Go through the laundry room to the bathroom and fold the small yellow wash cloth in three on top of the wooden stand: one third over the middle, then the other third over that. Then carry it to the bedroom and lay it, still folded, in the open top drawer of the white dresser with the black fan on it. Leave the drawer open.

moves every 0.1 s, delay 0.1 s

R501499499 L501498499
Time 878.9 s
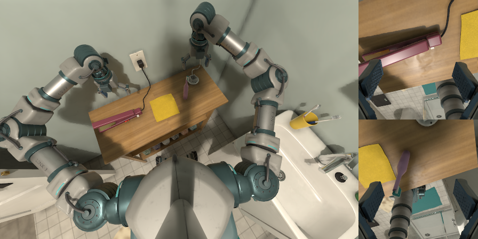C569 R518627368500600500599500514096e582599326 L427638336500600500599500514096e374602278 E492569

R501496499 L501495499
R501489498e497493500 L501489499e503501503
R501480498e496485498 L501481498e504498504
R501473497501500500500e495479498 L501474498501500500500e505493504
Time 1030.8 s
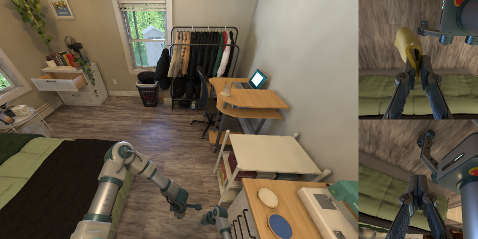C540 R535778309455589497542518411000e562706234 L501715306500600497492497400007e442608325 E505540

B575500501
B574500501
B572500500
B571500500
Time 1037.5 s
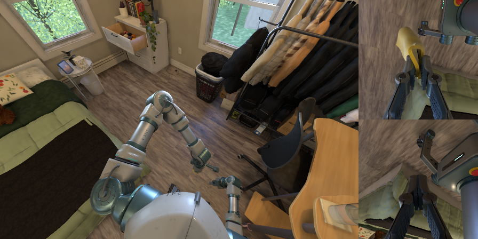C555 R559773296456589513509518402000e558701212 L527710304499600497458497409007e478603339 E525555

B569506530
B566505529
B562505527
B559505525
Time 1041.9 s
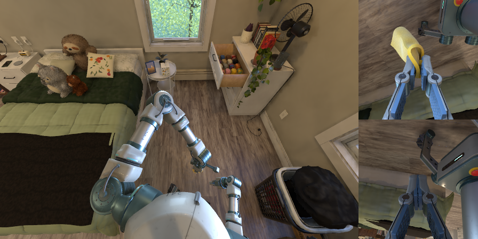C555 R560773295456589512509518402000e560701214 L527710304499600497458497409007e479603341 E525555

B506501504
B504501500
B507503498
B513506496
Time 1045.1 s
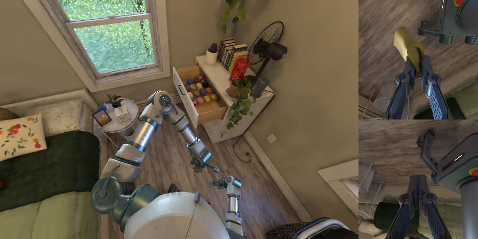C555 R560773295457589512509518402000e561701215 L528710304499600497458496409007e479603342 E525555

B513505496
B506502498
B503503498
B506507494
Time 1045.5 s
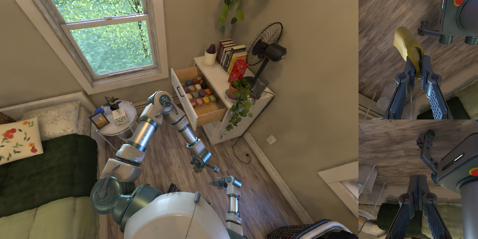C555 R560773295457589512509518402000e561701215 L528710304499600497458496409007e479603341 E525555

B512513488
B518520482
B524526476
B530531471
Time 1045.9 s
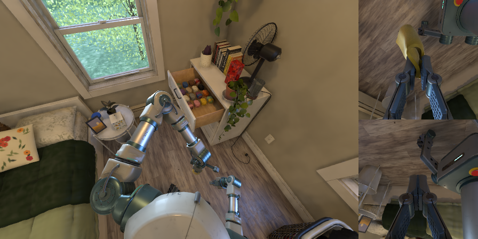C555 R558773297456589513509519402000e559701217 L526710305498600497458497409007e476604342 E525555

B535535467
B540539463
B544543459
B546545456
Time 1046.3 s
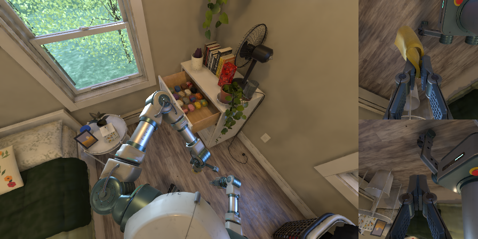C555 R559773297456589513509519402000e561701215 L526710305499600497458497409007e477604341 E525555

B549547454
B550549453
B551550452
B551550452
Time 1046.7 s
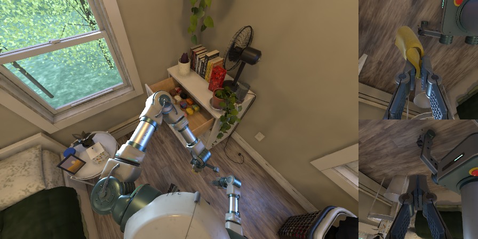C555 R560773296456589513509518402000e562701214 L527710305499600497458497409007e478604339 E525555

B550549453
B548547454
B546545457
B543542460
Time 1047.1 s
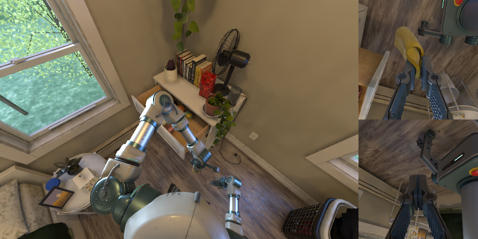C555 R561773296457589513509518402000e563701213 L528710304499600497458497409007e479604339 E525555

B538538464
B534534468
B529529472
B523524477
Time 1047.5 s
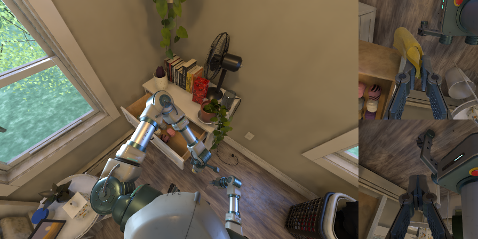C555 R561773295457589513509518402000e563701214 L528710304499600497458497409007e480604339 E525555

B517518483
B511512489
hold
hold
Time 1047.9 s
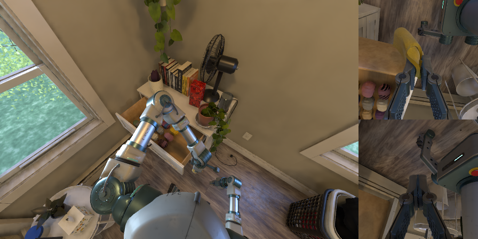C555 R561773295457589512509518402000e562701214 L528710303499600497458496409007e481603341 E525555

hold
hold
hold
hold
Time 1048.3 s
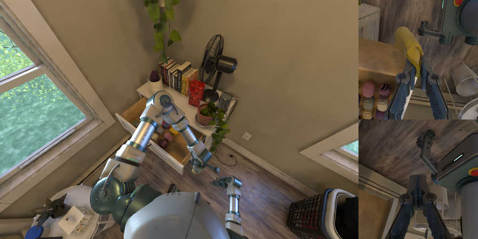C555 R560773296456589513509518402000e560701216 L527710304499600497458497409007e479604343 E525555

hold
hold
hold
hold
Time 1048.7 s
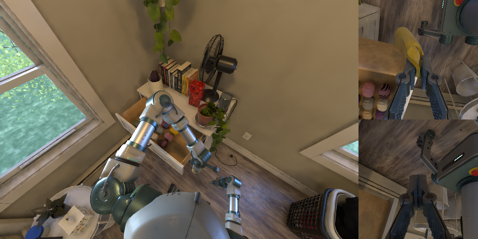C555 R560773296456589513509518402000e560701216 L527710304499600497458497409007e479604343 E525555

hold
L500487505501494500500
L501475512501487500500
L502465517501481500500
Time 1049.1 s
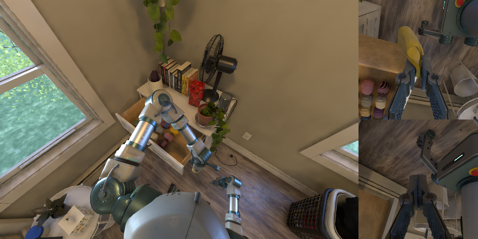C555 R560773296456589513509518402000e560701216 L528707306499600498464497407007e478602343 E525555

L501463522502477500500
L497468528502475500500
L491477534501475500500
L486489540501475500500e467499506
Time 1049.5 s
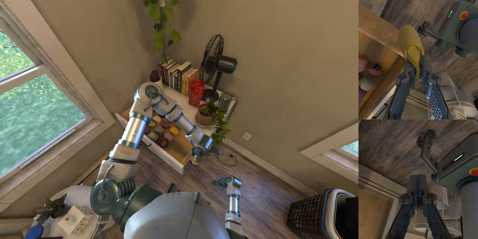C555 R560773296456589513509518402000e560701216 L527693317500600500497500400007e469593344 E525555

L481498544500476500500e463512508
L479502545500476500500e464515507
L478503545500476500500e463521506
L479504544501477500500e468519504
